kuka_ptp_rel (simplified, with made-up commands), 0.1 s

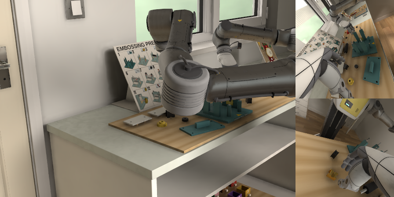R joints 73 44 -54 74 117 -105 -92, 647 -191 827, -1 0 -100, -79 62 1, 32, tips 15 27 134, 25 75 135, 7 75 135, -11 75 132. L joints 52 78 -26 121 103 -74 -5, 563 282 960, 0 0 -100, -50 87 0, 104, tips 9 10 133, 25 -112 135, 6 -113 135, -11 -113 131. Torso joints 555. Base. Camera -283 1229 1281, 69 -67 -29, -70 -71 -3

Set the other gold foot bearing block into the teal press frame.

R: GRIP(32.1)
